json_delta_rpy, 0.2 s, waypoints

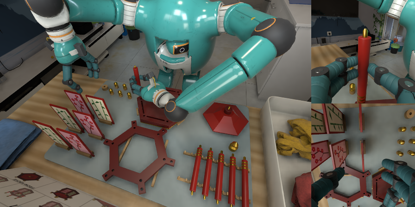R 552 -177 1020, 0 0 -100, -100 0 0, 60, tips 0 -39 145, 12 38 147, -12 38 147. L 414 -64 941, -58 -80 -13, -81 59 0, 11, tips 0 15 144, 12 -14 146, -12 -14 146. Base. Camera 848 190 1340, -62 -27 -74, -33 94 -7

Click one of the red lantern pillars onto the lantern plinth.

{"right": {"position": {"x": 0.0, "y": -0.1, "z": 0.1}, "thumb": {"thumb_x": 0.0, "thumb_y": -0.2, "thumb_z": 0.0}, "index": {"index_x": 0.0, "index_y": -0.1, "index_z": 0.1}, "middle": {"middle_x": 0.0, "middle_y": -0.1, "middle_z": 0.1}}, "left": {"position": {"x": -1.6, "y": -1.7, "z": -8.0}, "rotation": {"roll": 0.0, "pitch": 0.0, "yaw": 0.1}, "grip": 0.00, "thumb": {"thumb_x": 0.0, "thumb_y": -24.2, "thumb_z": -13.1}, "index": {"index_x": 0.0, "index_y": 19.8, "index_z": -8.8}, "middle": {"middle_x": 0.0, "middle_y": 19.9, "middle_z": -8.9}}, "base": {"forward": 0.0, "left": -0.1, "turn_left": 0.0}}
